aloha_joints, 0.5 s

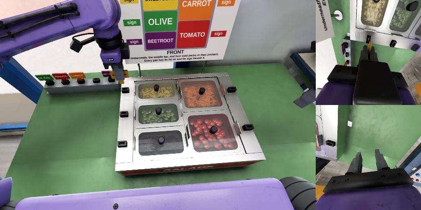R joints 122 102 84 118 30 156 -79, 338 -471 992, 0 0 -100, 50 -87 0, 40. L joints 113 34 82 98 -33 -113 10, 483 99 986, 0 0 -100, -100 0 0, 9. Torso joints 658. Base. Head -4 58. Camera 119 -5 1359, 53 -4 -85, -7 -100 0
[1.979, 0.593, 1.427, 1.710, -0.574, -1.977, 0.176, 0.09, 2.137, 1.787, 1.465, 2.067, 0.522, 2.719, -1.375, 0.42, 0.658, 0.000, 0.000, 0.000, -0.071, 1.012]

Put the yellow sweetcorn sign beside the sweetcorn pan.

[1.970, 0.590, 1.425, 1.713, -0.590, -1.960, 0.172, 0.00, 2.137, 1.786, 1.465, 2.067, 0.522, 2.719, -1.375, 0.42, 0.658, 0.000, 0.000, 0.000, -0.071, 1.010]
